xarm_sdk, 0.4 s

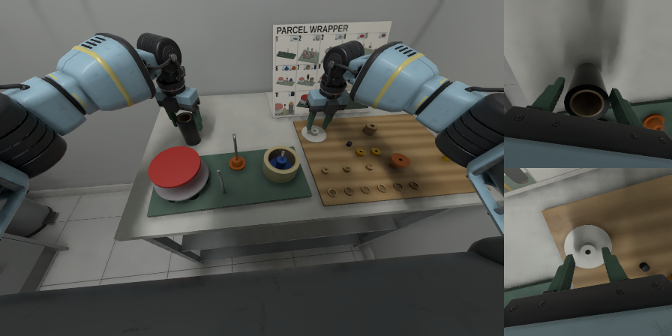R 651 -272 50, 0 0 -100, 1 -100 0, 46. L 665 172 72, 0 0 -100, -32 -95 0, 76. Base. Head -5 54. Camera 205 -6 443, 58 -5 -81, -8 -100 0
right.set_servo_cartesian([651.3, -271.8, 50.3, 179.8, 0.1, 0.4])
right.set_gripper_position(358)
left.set_servo_cartesian([665.5, 172.1, 72.0, -179.9, 0.2, -18.6])
left.set_gripper_position(587)
base.move(0.0, 0.0, 0.0)
head.move(-4.6, 54.4)

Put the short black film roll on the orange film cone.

left.set_servo_cartesian([665.6, 173.1, 71.0, -179.9, 0.2, -18.6])
left.set_gripper_position(533)
base.move(0.0, 0.1, 0.0)
